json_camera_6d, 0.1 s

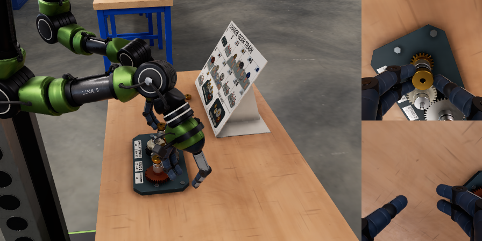R 11 126 807, 2 85 53, -79 -31 53, 38, tips 0 -28 145, 12 27 146, -12 27 147. L -63 12 1131, 2 85 53, 92 19 -33, 21, tips 0 23 145, 12 -16 146, -12 -15 147. Base. Camera 698, -2 -85 -53
{"right": {"position": [0.011, 0.126, 0.807], "rotation": [-0.615, 0.432, -0.660, -0.788, -0.312, 0.530], "gripper": 0.038, "thumb": [0.000, -0.028, 0.145], "index": [0.012, 0.027, 0.146], "middle": [-0.012, 0.027, 0.147]}, "left": {"position": [-0.063, 0.012, 1.131], "rotation": [0.381, -0.499, 0.778, 0.924, 0.185, -0.334], "gripper": 0.021, "thumb": [0.000, 0.023, 0.145], "index": [0.012, -0.016, 0.146], "middle": [-0.012, -0.015, 0.147]}, "base": [0.000, 0.000, 0.000]}

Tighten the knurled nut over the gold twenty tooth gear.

{"right": {"position": [0.011, 0.127, 0.807], "rotation": [-0.615, 0.432, -0.660, -0.788, -0.313, 0.530], "gripper": 0.038, "thumb": [0.000, -0.028, 0.145], "index": [0.012, 0.027, 0.146], "middle": [-0.012, 0.028, 0.147]}, "left": {"position": [-0.062, 0.012, 1.131], "rotation": [0.381, -0.500, 0.778, 0.924, 0.185, -0.334], "gripper": 0.027, "thumb": [0.000, 0.027, 0.145], "index": [0.012, -0.019, 0.146], "middle": [-0.012, -0.018, 0.147]}, "base": [0.000, 0.000, 0.000]}
